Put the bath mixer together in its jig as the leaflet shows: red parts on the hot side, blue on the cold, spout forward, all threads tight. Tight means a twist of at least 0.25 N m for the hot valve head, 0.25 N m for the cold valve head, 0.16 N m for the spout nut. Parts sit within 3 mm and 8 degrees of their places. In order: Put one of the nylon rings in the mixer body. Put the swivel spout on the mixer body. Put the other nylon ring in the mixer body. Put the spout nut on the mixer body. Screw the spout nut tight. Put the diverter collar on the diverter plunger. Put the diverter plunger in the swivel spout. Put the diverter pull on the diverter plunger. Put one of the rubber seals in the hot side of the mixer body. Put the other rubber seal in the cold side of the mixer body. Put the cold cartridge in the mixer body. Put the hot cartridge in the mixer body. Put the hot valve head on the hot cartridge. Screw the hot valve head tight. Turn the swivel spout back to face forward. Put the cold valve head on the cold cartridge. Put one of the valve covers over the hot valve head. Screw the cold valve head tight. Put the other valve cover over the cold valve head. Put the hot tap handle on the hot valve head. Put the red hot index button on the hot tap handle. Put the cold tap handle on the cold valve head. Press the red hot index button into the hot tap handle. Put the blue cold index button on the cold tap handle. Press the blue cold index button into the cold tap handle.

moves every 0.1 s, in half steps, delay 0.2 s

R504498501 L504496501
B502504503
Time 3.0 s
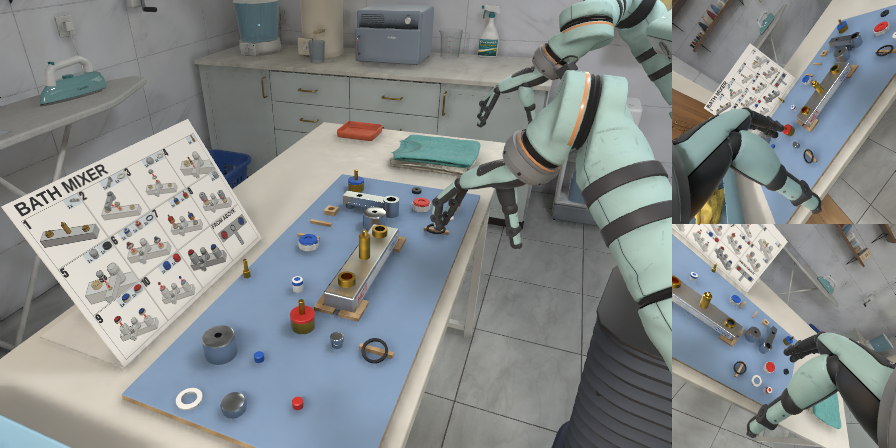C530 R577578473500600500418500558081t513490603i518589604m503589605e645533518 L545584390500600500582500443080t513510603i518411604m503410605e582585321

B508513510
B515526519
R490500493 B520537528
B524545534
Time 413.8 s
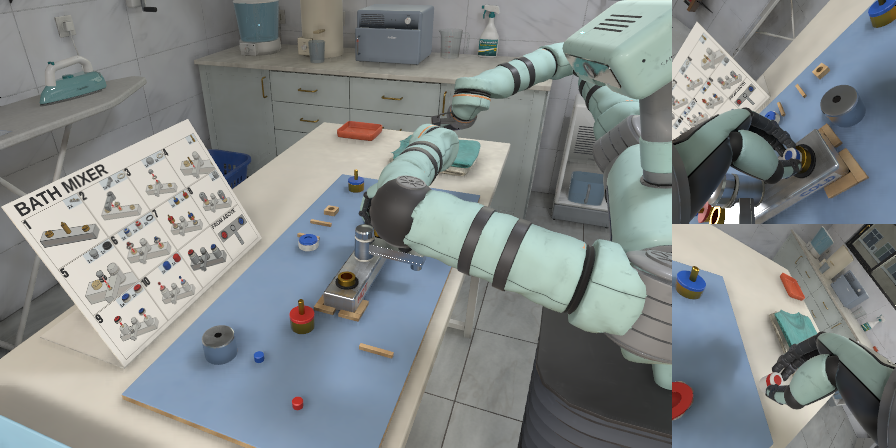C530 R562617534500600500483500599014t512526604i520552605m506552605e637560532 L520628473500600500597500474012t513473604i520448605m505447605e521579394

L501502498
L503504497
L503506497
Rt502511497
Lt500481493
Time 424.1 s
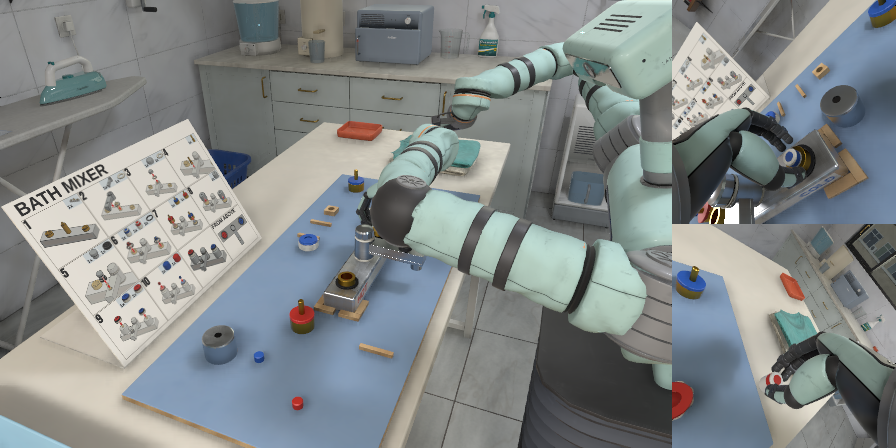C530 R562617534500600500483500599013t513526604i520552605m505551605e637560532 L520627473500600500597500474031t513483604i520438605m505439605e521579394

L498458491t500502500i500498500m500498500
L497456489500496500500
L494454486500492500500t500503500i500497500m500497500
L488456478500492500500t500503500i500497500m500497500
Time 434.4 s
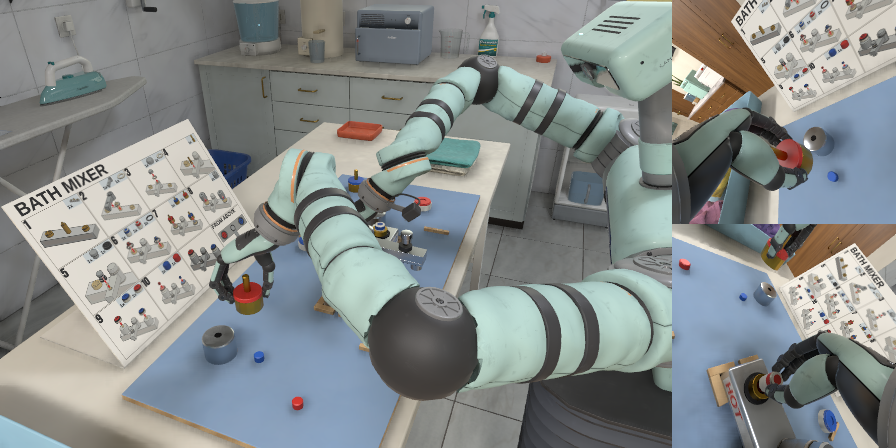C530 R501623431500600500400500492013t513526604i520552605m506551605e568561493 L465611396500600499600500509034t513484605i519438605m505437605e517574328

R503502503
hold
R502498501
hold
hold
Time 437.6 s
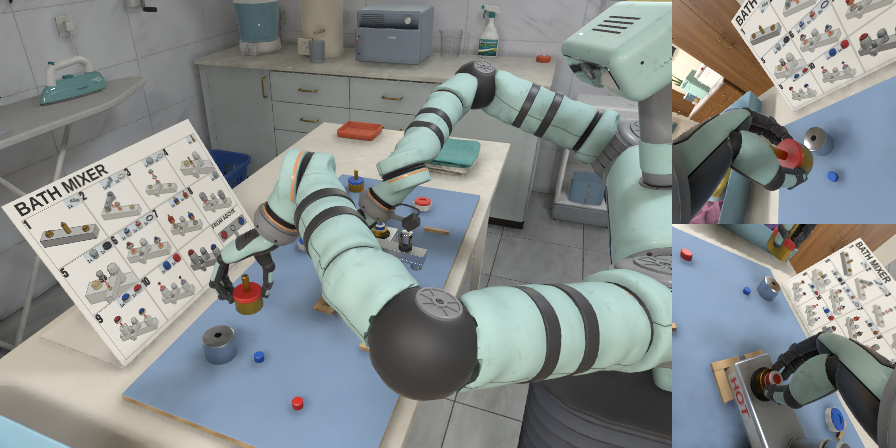C530 R501628432500600500400500492018t514524605i521555606m506554605e567564493 L465611396500600499600500509034t513484605i520438605m506437605e517574328

Rt499495500
Ri499503500
Rm500501500 Lt502484496
hold
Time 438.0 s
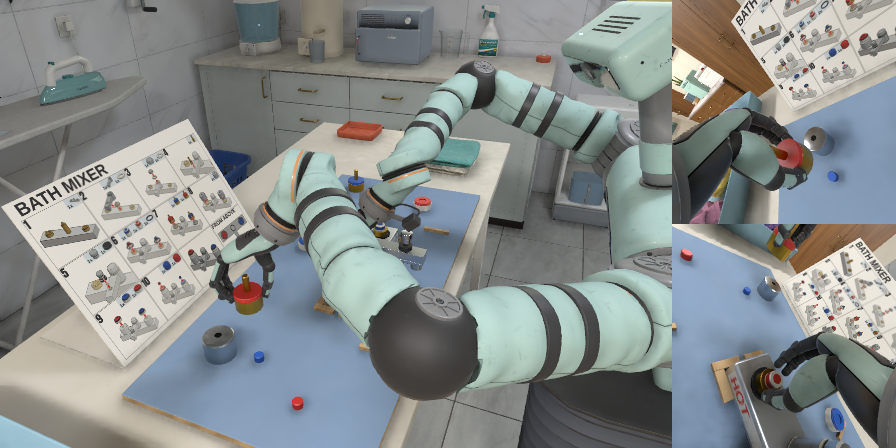C530 R501627432500600500400500492030t513518605i521561606m506561605e567564493 L465611396500600499600500509034t513484605i520438605m506437605e517574328

hold
hold
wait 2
R504480499
R504462499
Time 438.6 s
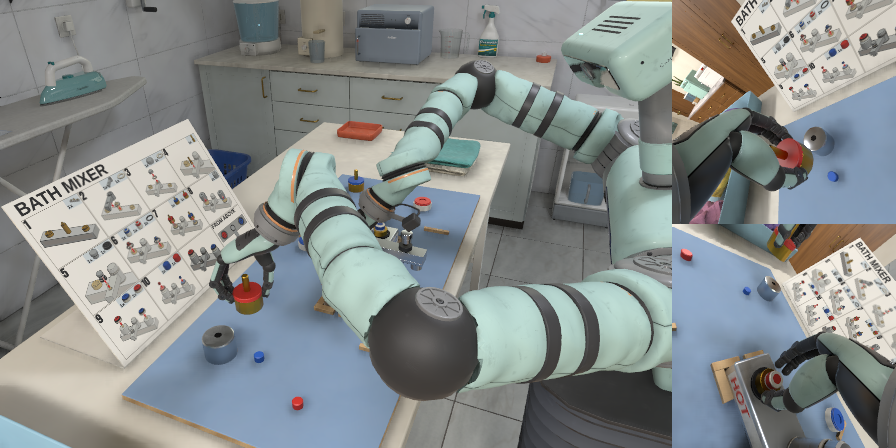C530 R501627432500600500400500492031t513517605i520562606m506561605e567564493 L465611396500600499600500509034t514484604i520438605m506437605e517574328

R504454501
R502452507t499498500i500502500m500502500
R502454513500504500500
R505454518500508500500
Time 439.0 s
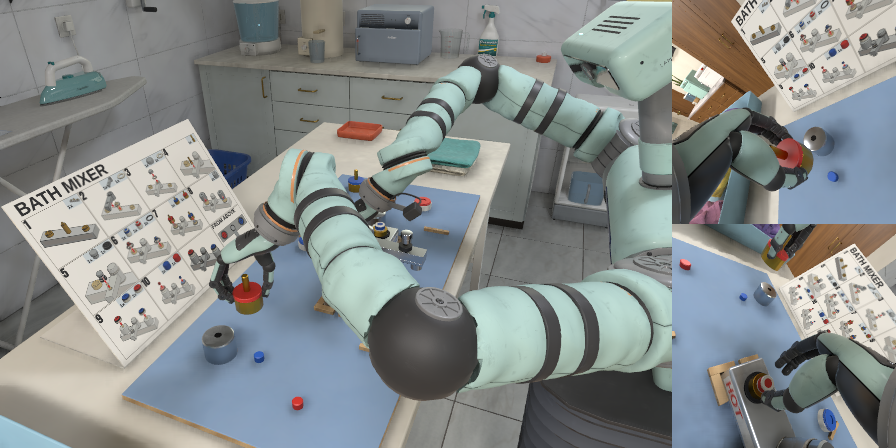C530 R501621432500600500400500492031t513517605i520562606m506561605e568560493 L465611396500600499600500509034t514484604i520438605m506437605e517574328

R507458527500508500500t500497500i500502500m500503500
R508462536500510500500t500498500m500502500
R509470548500516500500t500496500i500503500m500503500
R509480561502522501500t500498500i500502500m500501500
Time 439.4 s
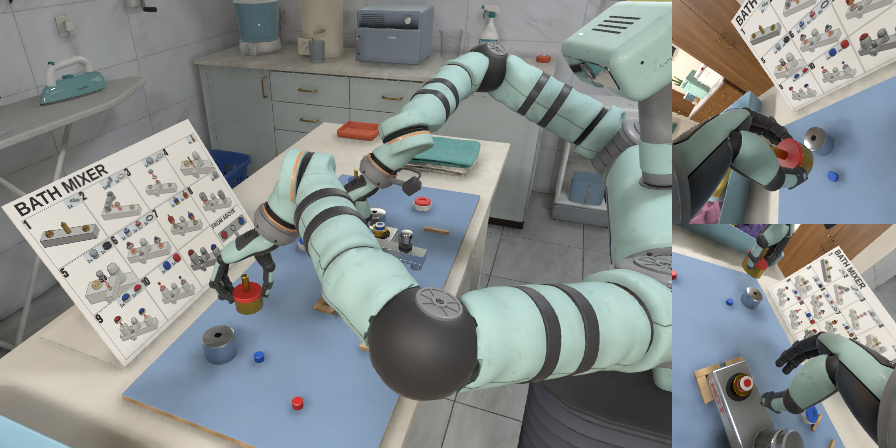C530 R502611437500600500400500497037t513515605i520564606m506564605e573554496 L465611396500600499600500509034t514484604i520438605m506437605e517574328

R508490571502524501500t500496500i500503500m500503500
R509494576500526500500t500498500m500502500
R508494578500526500500t500497500i500503500m500504500
R508496578500526500500m500502500 L507496504
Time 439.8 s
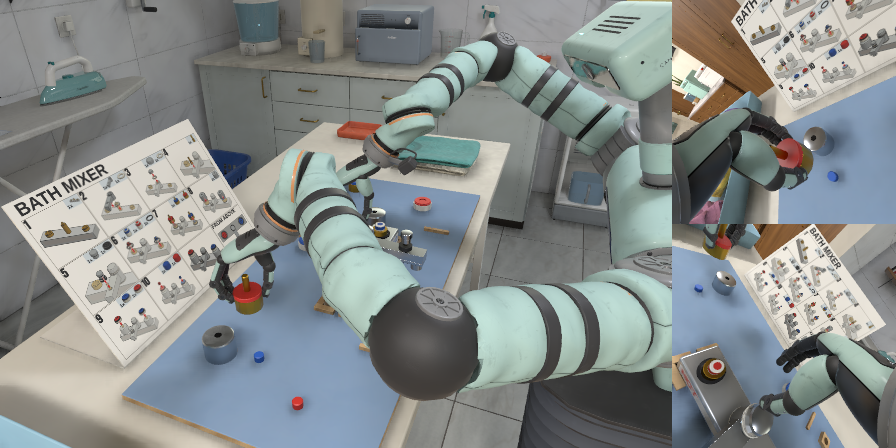C530 R503608449499600500401499511042t512512605i520567606m506566605e577552501 L465611396500600499600500509034t514484604i520438605m506437605e517574328

R507496575500526500500t500496500i500503500m500503500 L528496527500494500500
R507496577502524499500t500497500 L548496550500486500500
R507496581502526499500t500497500i500503500m500503500 L558498557500484500500
R509498582500526500500t500497500i500503500m500503500 L561498555500484500500
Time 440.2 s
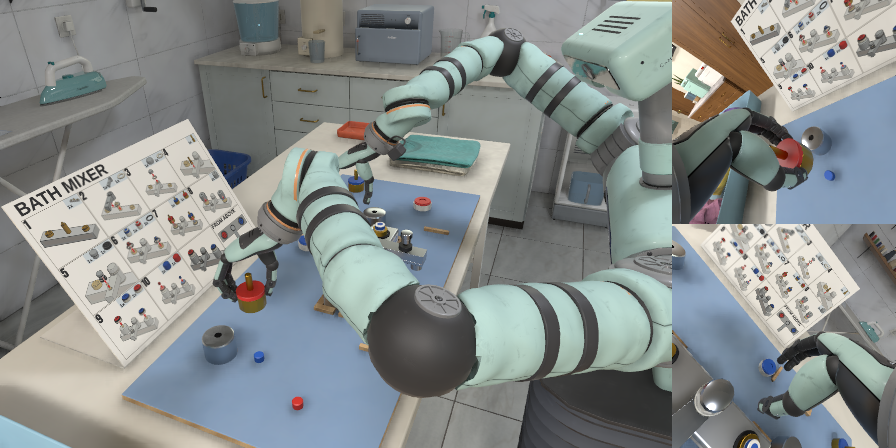C530 R504608465499600499405500531048t512509605i520570606m506570605e583552507 L468611398500600499599500511034t514484604i520438605m506437605e517573329

R510500580500524500500 L560500557500484500500
R510502580502522501500i500502500m500502500 L560500559500484500500
R509506584502522501500 L559500561500484500500
R508506586500522500500t500499500 L559502561500484500500
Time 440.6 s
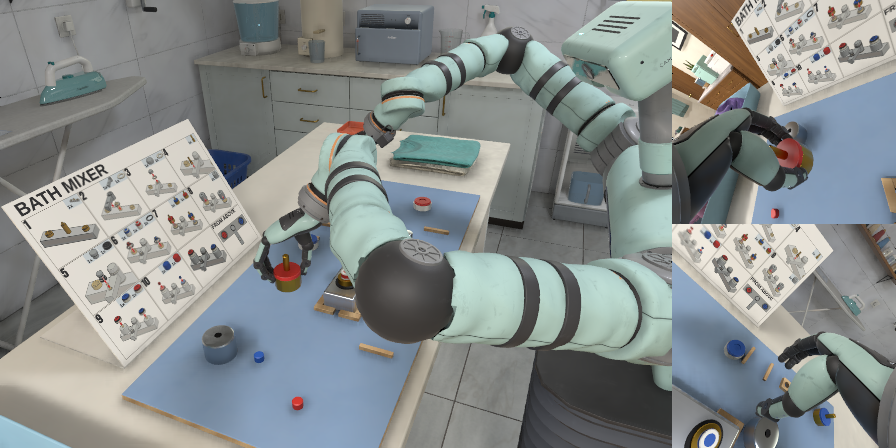C530 R505608484500600500413500548055t512505605i520573606m506573605e589552513 L480612411500600500597500523034t514484604i520438605m506437605e515568341

R506506587500522500500 L556504558500484500500
R506506585502524501500t500498500i500501500m500501500 L553506553500484500500
R508506586502524501500 L546514543500484500500
R508506588502522501500i500502500m500502500 L538522532501484498500
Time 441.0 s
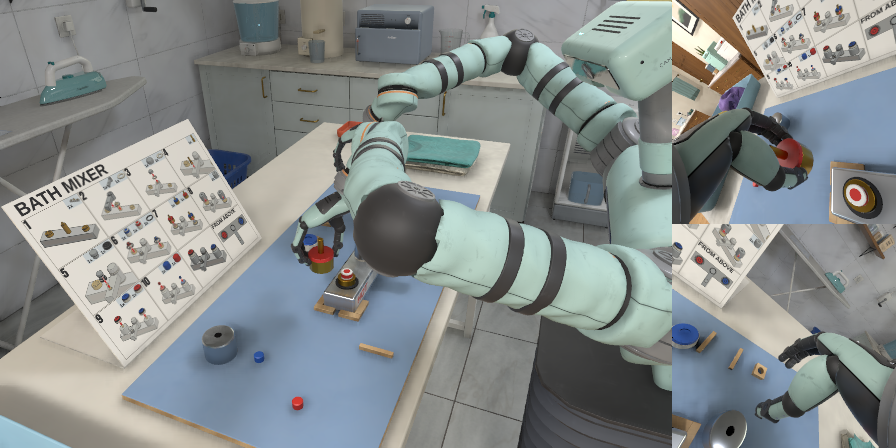C530 R506610503500600499422500562057t512505605i520574606m506574605e593554518 L492613424500600499594501535034t514484604i520438605m506437605e515562357

R506506585502522501500 L527526521501490498500e509494540
R507506581500522500500t500499500 L516526511e507496527
R508506578500522500500 L508526502
R509510569502522501500 L503522497
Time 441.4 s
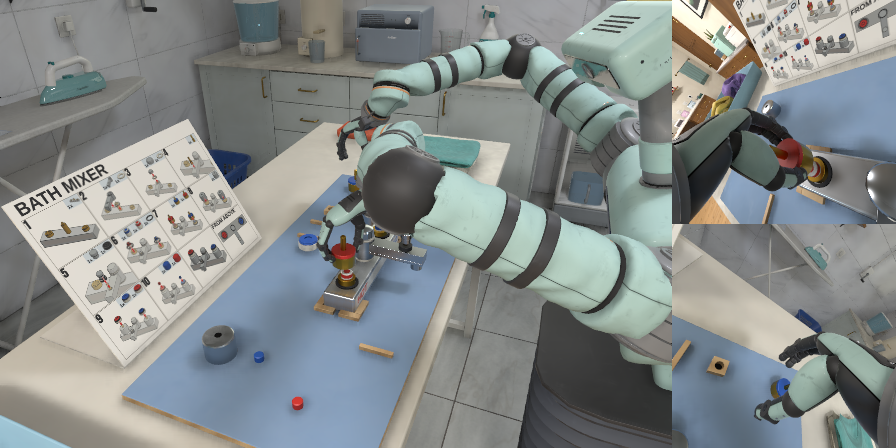C530 R507612523500600500434500575060t512503605i520576606m506576605e596557522 L500618433500600499589500545034t514484604i520438605m506437605e518558369

R506518558502516501500 L501512496
R505526545502510501500
R505530533502508501500 L502496499
R506532523502506501500
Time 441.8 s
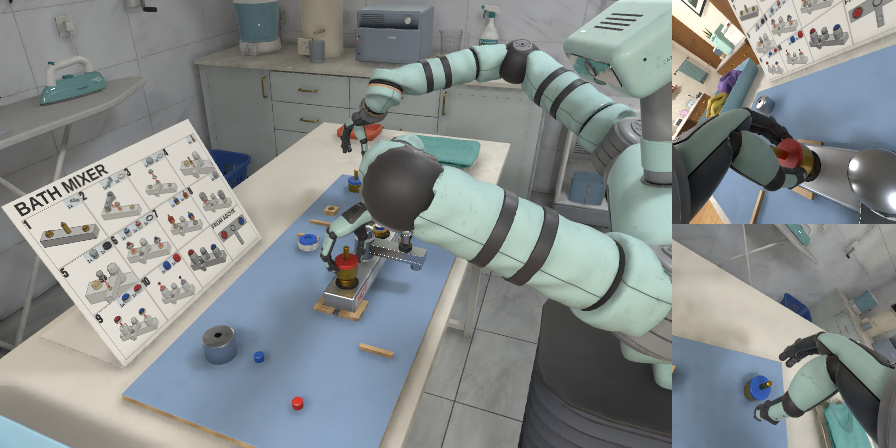C530 R508616540500600499447501585061t512503605i520576606m506576605e596561524 L501624433500600499589500545034t514484604i520438605m506437605e518559371

R502532513
R500530506
R501530502
R504528499
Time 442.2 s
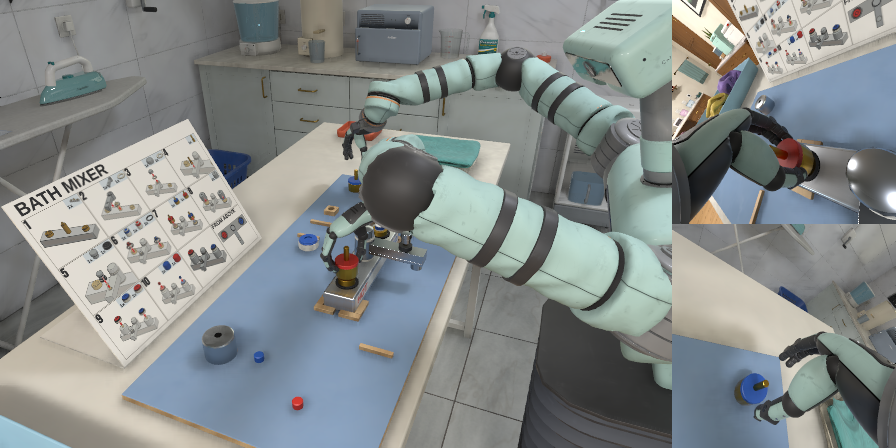C530 R509623545500600500450500587061t512502605i520576606m506576605e595565525 L501624433500600499589500545034t514484604i520438605m506437605e518559371

R505514497
hold
hold
hold
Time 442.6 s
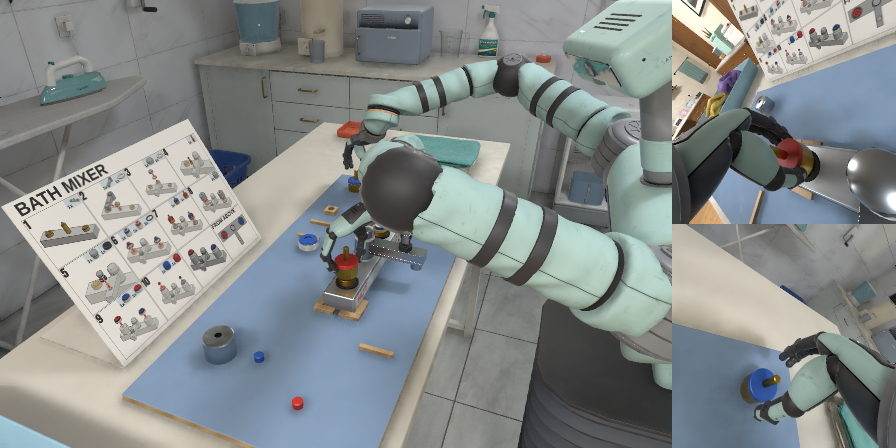C530 R509630546500600500450500587061t512502605i520576606m506576605e595567525 L501624433500600499589500545034t514484604i520438605m506437605e518559371

hold
R501496496 L501498496
R500496494 L500498494
hold
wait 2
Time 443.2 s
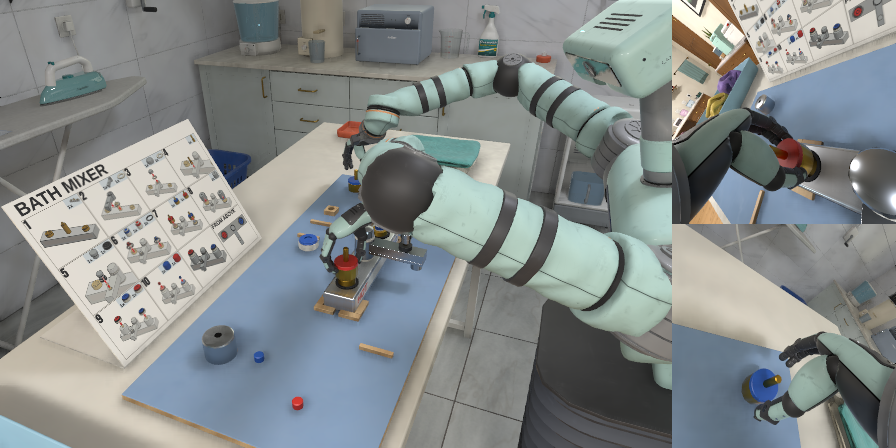C530 R509630545500600500450500587061t512502605i520576606m506576605e595567525 L501624433500600499589500545034t514484604i520438605m506437605e518560371

L503498497
L503500497
hold
hold
hold
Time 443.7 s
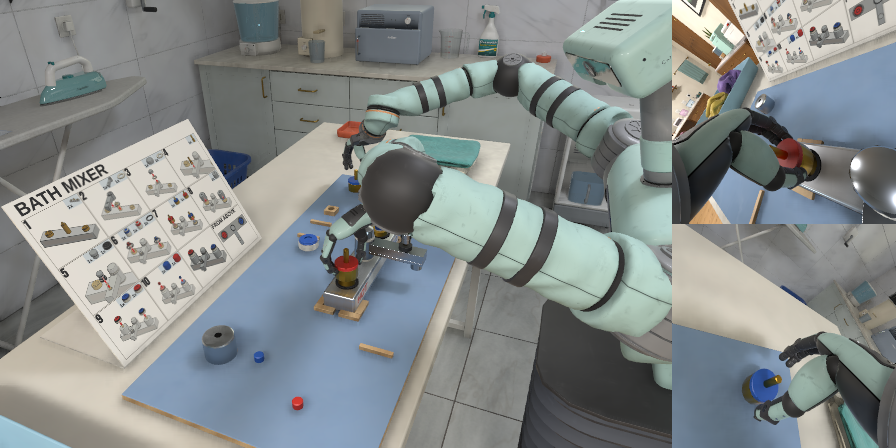C530 R509630545500600500450500587061t512502605i520576606m506576605e595567525 L501624432500600499589500545034t514484604i520438605m506437605e518560371

L503498497
L503502497
L501504496
L501502498
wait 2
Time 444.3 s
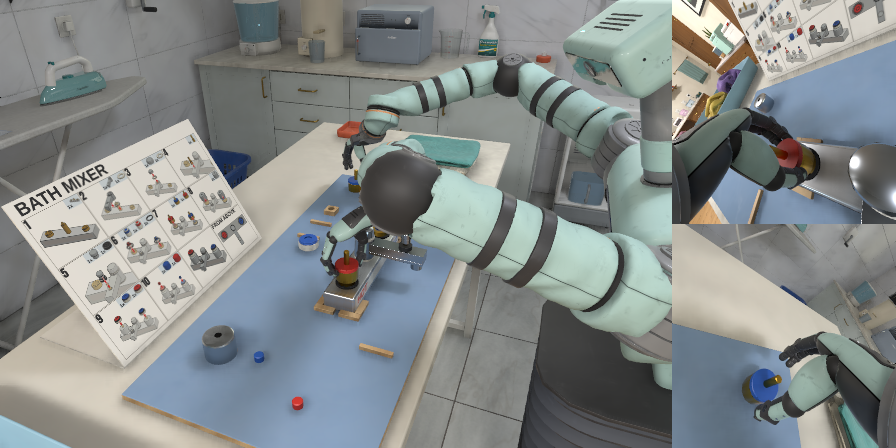C530 R509629545500600500450500587061t512502605i520576606m506576605e595567525 L501625432500600499589500545034t514484604i520438605m506437605e517560371

L502502499
L502504499
hold
hold
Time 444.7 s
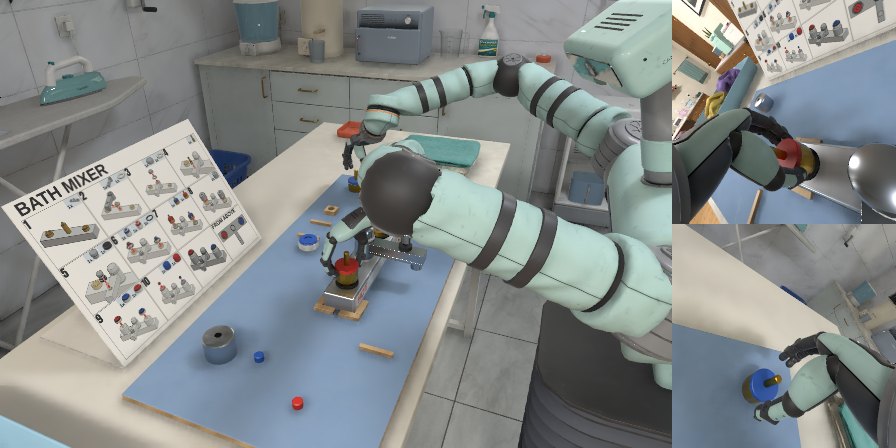C530 R509629545500600500450500587061t512502605i520576606m506576605e594567525 L501626432500600499589500545034t514484604i520438605m506437605e517561371

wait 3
L502498494
L502500494
Lt499484497
hold
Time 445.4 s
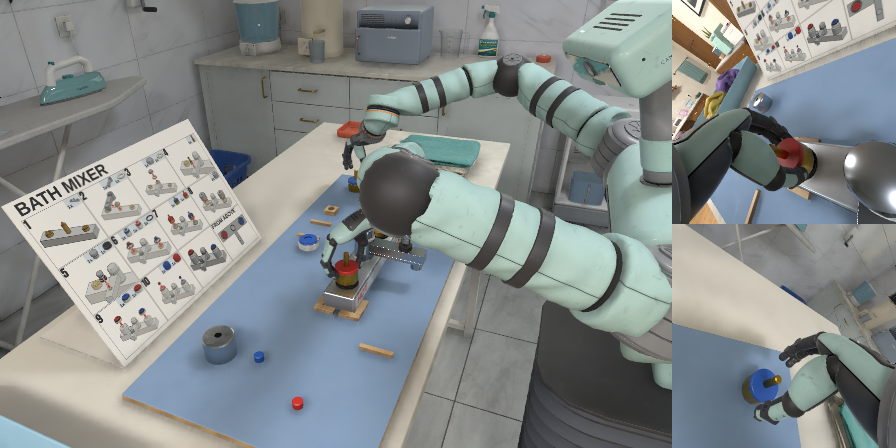C530 R509630545500600500450500587061t512502605i520576606m506576605e595567525 L501627433500600499589500545034t515484604i521438605m506437605e517561371

hold
L501502496
L501504496
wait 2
L503502497500526500500t499482496i498508498m499509497
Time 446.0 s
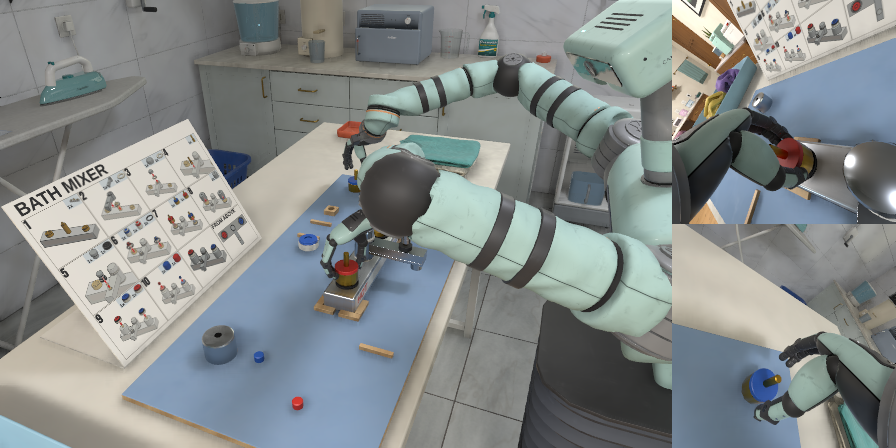C530 R509629545500600500450500587061t512502605i520576606m506576605e595567525 L501627433500600499589500545034t514484604i521438605m506437605e517561371

L503502497500552500500i498509498
R501494496 L501502496500560500500m500510497
L501502496500562500500t499481496
L501502496501562498500
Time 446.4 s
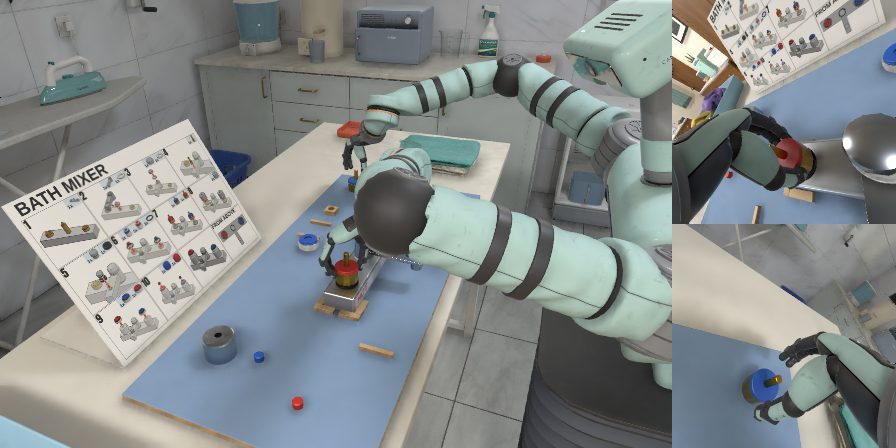C530 R509629545500600500450500587061t512502605i520576606m506576605e594567525 L501627433500600499599501515034t514484604i520438605m505437605e514566363

L502502494501562498500
L500502494500562500500
L500500494500562500500
L502500494502562501500
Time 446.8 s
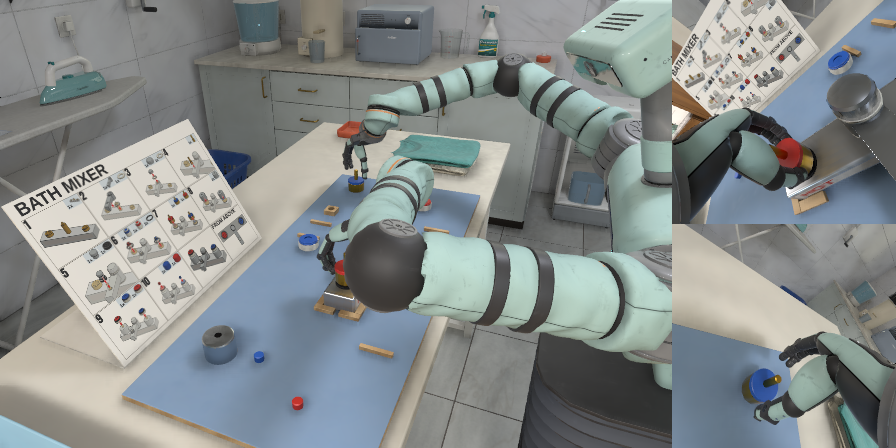C530 R509629545500600500450500587061t512502605i520576606m506576605e594567525 L502627432500600499595500469034t514484604i520438605m506437605e512574351

L502502494502562501500
L500500494500562500500
L499500496500562500500
L499502496500562500500
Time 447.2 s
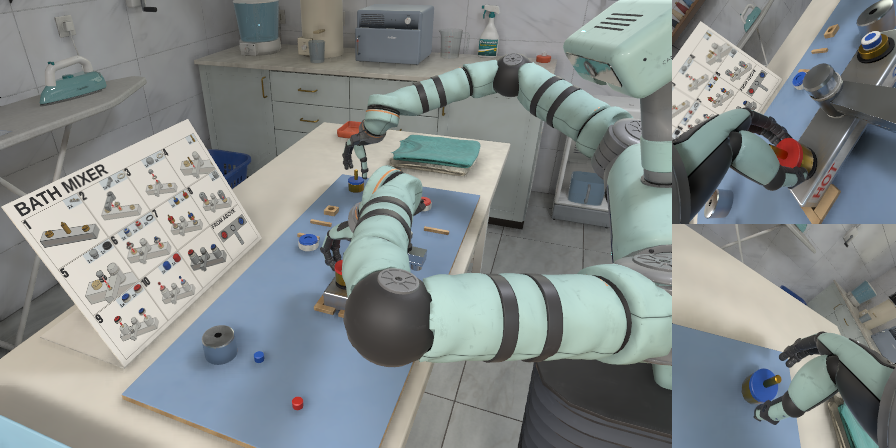C530 R509629545500600500450500587061t512502605i520576606m506576605e595567525 L502627432499600499571500429034t514484605i520438605m506437605e512581340

L499500496501562498500
L499500496502562499500t498482496
L497500495502562501500
L497500495500562500500
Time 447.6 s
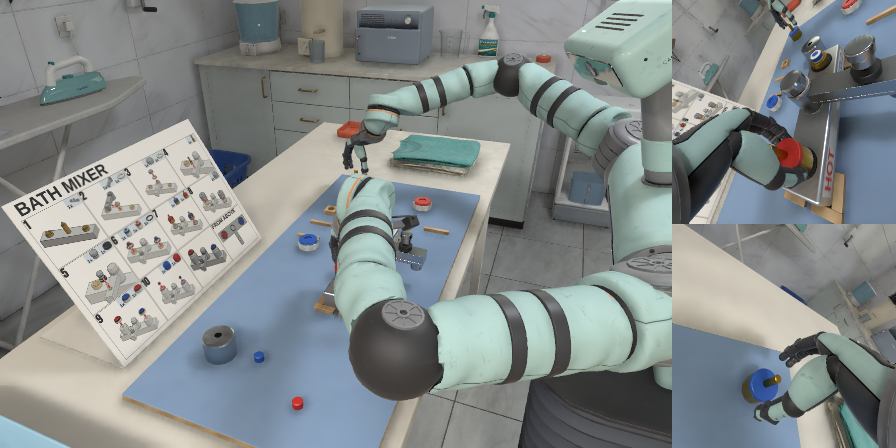C530 R509629545500600500450500587061t512502605i520576606m506576605e594567525 L502627431500600499536499407034t514484605i520438605m506437605e513584336

L499500496500562500500
L497500495500562500500
L497500495500562500500
L497500497500562500500
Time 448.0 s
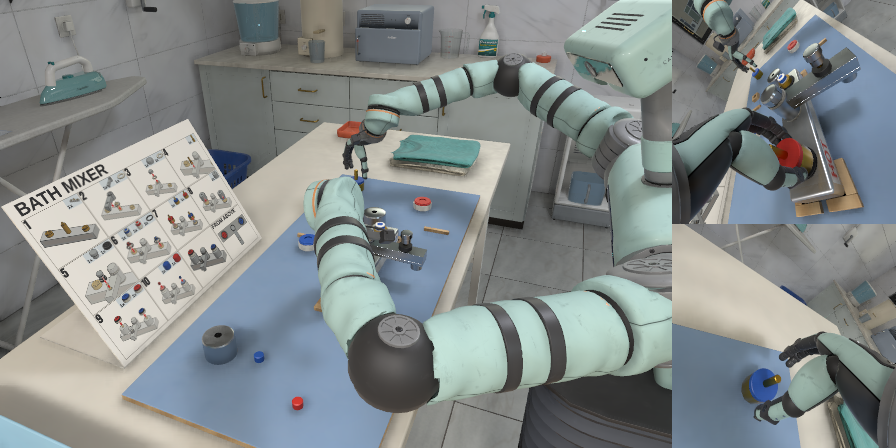C530 R509629545500600500450500587061t512502605i520576606m506576605e594567525 L502627431500600500490500401034t514484605i520438605m506437605e512589337

L497500497500562500500
L499500498500562500500
L498500499500562500500
L498500499500562500500
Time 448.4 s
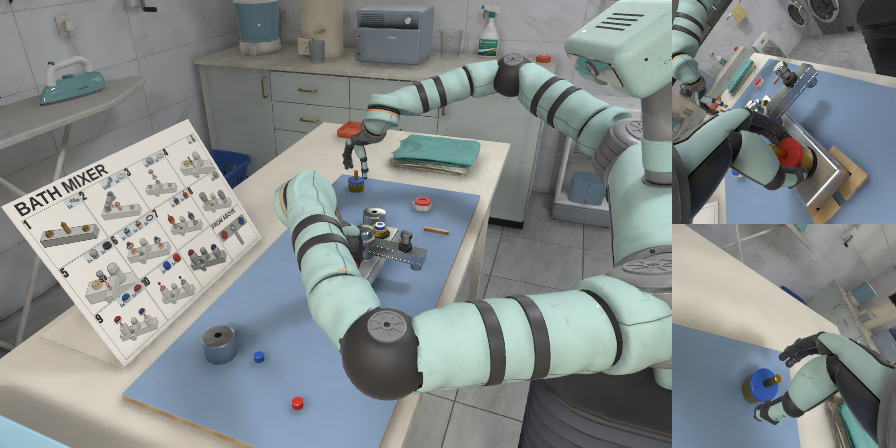C530 R509629545500600500450500587061t512502605i520576606m506576605e594567525 L501627430500600500446500416034t514483605i520438605m506436605e511593344

L498500499499558502500
L498500499499536502500t497482496i499509499
hold
L498500499500502500500
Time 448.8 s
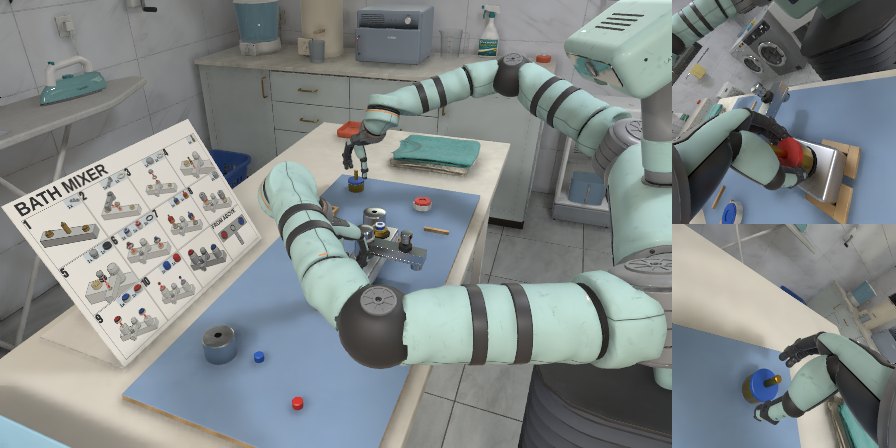C530 R509629545500600500450500587061t512502605i520576606m506576605e594567525 L500627430500600501415500448034t514483605i520437605m506436605e510594357

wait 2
Lt498487497i499507499m499508499
Lt499495500i500503500m500503500
Lt500501500i500499500m500499500
Lt500501500i500499500
Lt499502500i500498500m500499500
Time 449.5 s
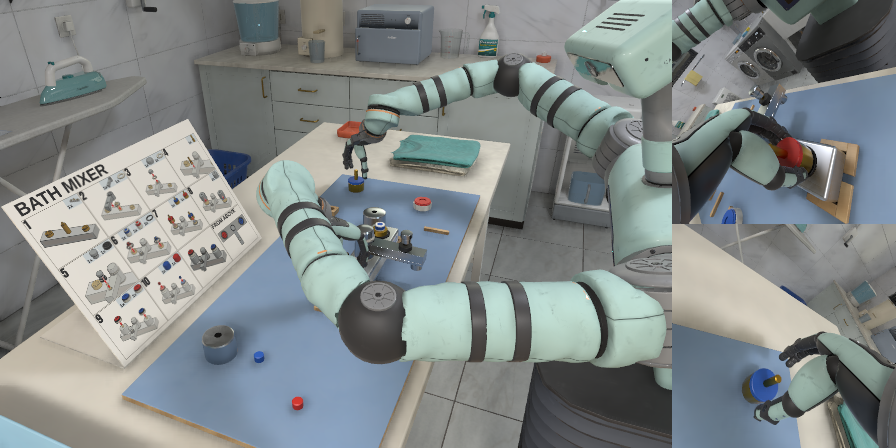C530 R509629545500600500450500587061t512502605i520576606m506576605e594567525 L500627430500600501414501449035t514484605i521437606m506436605e510594357

Lt499502500i499498500m500498500
Lt499506500i499495500m500495500
Lt499506500i499494500m500493500
Li500496500m499496500
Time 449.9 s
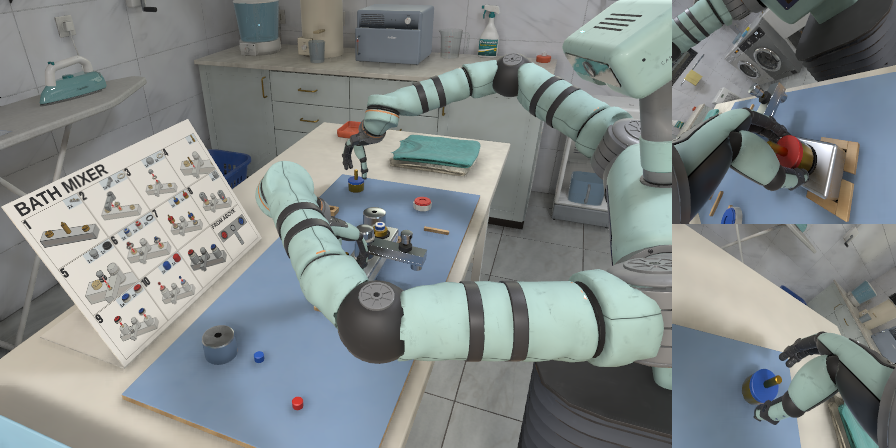C530 R509629545500600500450500587061t512502605i520576606m506576605e595567525 L500627431500600500414500449040t514486605i520434606m506434605e510594357

Lm499500500
hold
Li500501500m500501500
hold
hold
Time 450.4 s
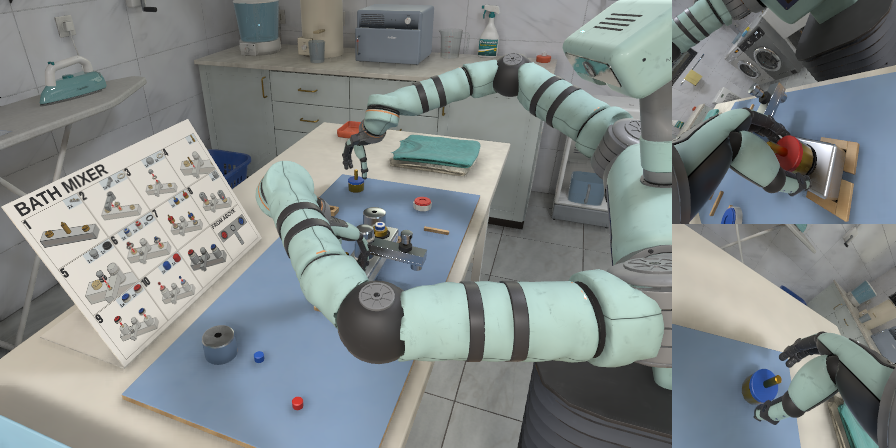C530 R509629545500600500450500587061t512502605i520576606m506576605e595567525 L500627431500600500414500449050t513492605i520429606m505429605e510594357

L503498497500460500500
L503498497500418500500
L502498494500404500500
L503496497502404501500
L504496499502404501500
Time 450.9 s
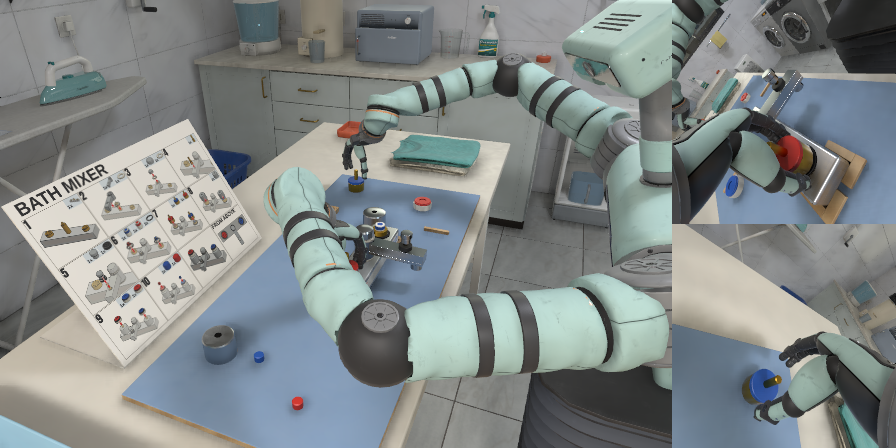C530 R509629545500600500450500587061t512502605i520576606m506576605e595567525 L500627430500600499441499420050t513492605i520430606m505429605e510594349

L502498501502404501500
L502496501502404501500
L504496499502404501500
L504496499502404501500
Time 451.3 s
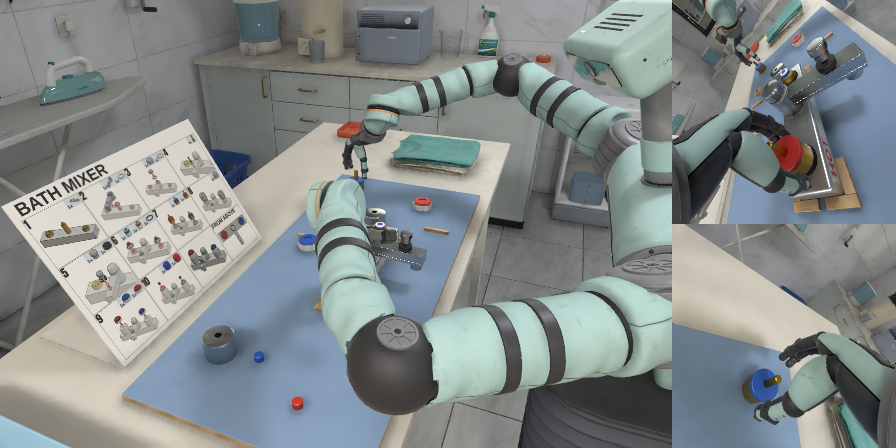C530 R509629545500600500450500587061t512502605i520576606m506576605e595567525 L501627431500600499519499402050t513492605i520430606m505429605e513587336

L502496501500404500500
L501496502499404502500
L501496502499404502500
L502494501499404502500
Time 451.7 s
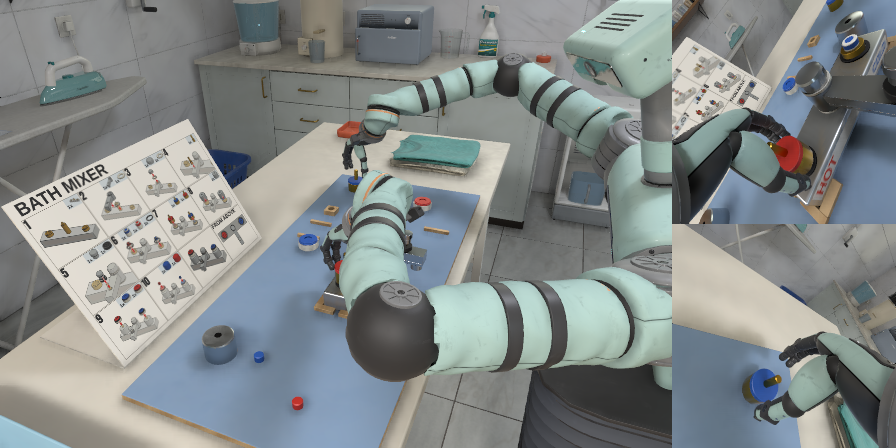C530 R509629545500600500450500587061t512502605i520576606m506576605e595567525 L502627431501600499574499433050t513492605i520430606m505429605e512581339

L502496499498404501500
L501496498498404501500
L501496498498406501500
Re492504498 L502496499498410501500e538434597
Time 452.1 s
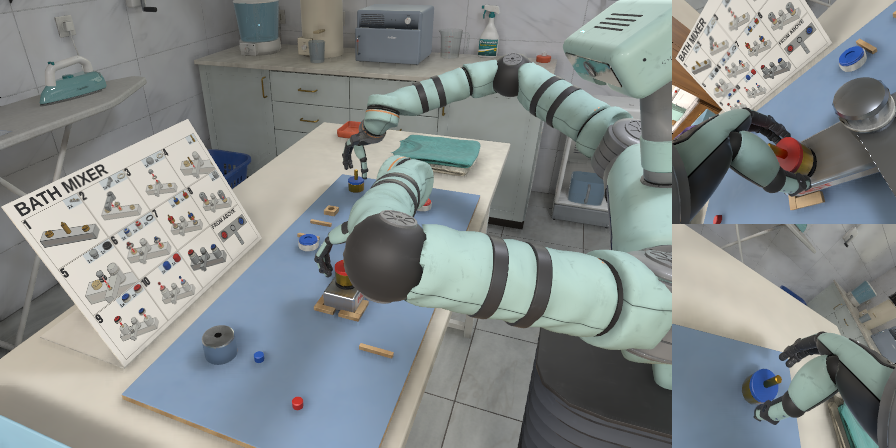C530 R509629545500600500450500587061t512502605i520576606m506576605e595567525 L501627432501600500600499509050t513492605i520430606m505429605e513568361

L504498499496416499500e570402608
L501494498498440501500e569416585
L498486499501474504500
hold
